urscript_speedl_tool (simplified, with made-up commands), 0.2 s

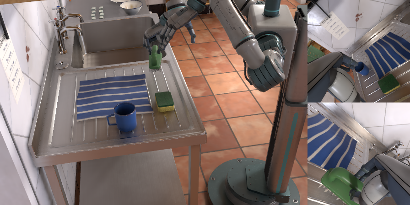R -39 709 1368, 0 100 3, -100 0 6, 21, tips 15 26 122, 23 61 123, 6 62 123, -8 28 65, -17 31 56. L 54 540 1104, 0 100 0, 98 0 20, 93, tips 15 10 122, 21 -103 119, 4 -105 123, -13 -106 119, -28 -102 98. Camera 1720, -3 59 81, 100 5 0

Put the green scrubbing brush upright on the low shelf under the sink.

right: speedl(in_tool([-0.009, -0.138, -0.050, 0.06, 0.00, -0.28]), a=5)
right: rq_move(239)
right: set_thumb([0.000, 0.000, 0.000])
right: set_index([0.000, 0.000, 0.000])
right: set_middle([0.000, 0.000, 0.000])
right: set_ring([0.000, 0.000, 0.000])
right: set_little([0.000, 0.000, 0.000])
left: speedl(in_tool([0.000, 0.000, 0.000, 0.00, 0.00, 0.00]), a=5)
left: rq_move(0)
left: set_thumb([0.000, 0.000, 0.000])
left: set_index([0.000, 0.000, 0.000])
left: set_middle([0.000, 0.000, 0.000])
left: set_ring([0.000, 0.000, 0.000])
left: set_little([0.000, 0.000, 0.000])
